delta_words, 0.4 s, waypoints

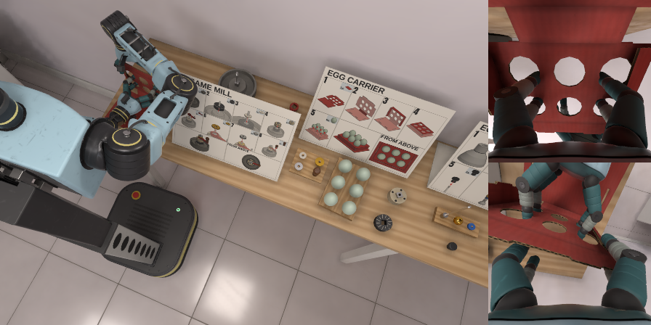R -382 1085 733, 0 100 0, -99 0 15, 95, tips 19 -58 131, 19 53 132, -19 58 131, -19 -58 131. L -362 1143 701, 50 10 86, -87 0 50, 73, tips 19 44 131, 19 -45 131, -19 -47 132, -19 45 131. Base. Camera 1235, 0 95 33, 100 0 0

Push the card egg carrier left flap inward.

R left 17 down 1 away 14 ccw 5 open 3i500503500m500500500r500500500 L left 1 down 1 tipaway 0 close 15t498476498i510539493m510541492r510461493 B500500500
